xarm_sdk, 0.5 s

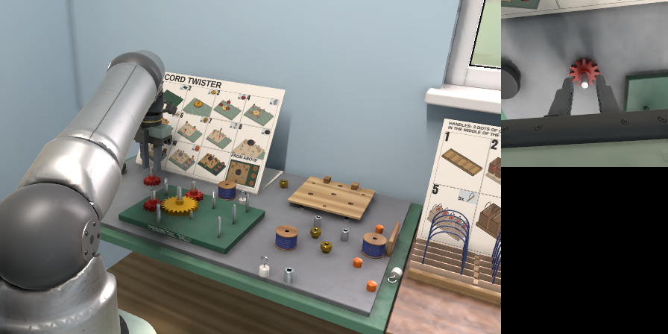R 665 350 66, 0 0 -100, 0 -100 0, 30. Base. Camera -250 -387 539, 84 40 -38, 44 -89 5
arm.set_servo_cartesian([664.6, 350.3, 65.9, 179.9, 0.2, -0.2])
arm.set_gripper_position(230)
base.move(0.0, 0.0, 0.0)

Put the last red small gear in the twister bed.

arm.set_servo_cartesian([664.3, 350.5, 50.4, 179.9, 0.2, -0.2])
base.move(-0.1, 0.0, 0.0)
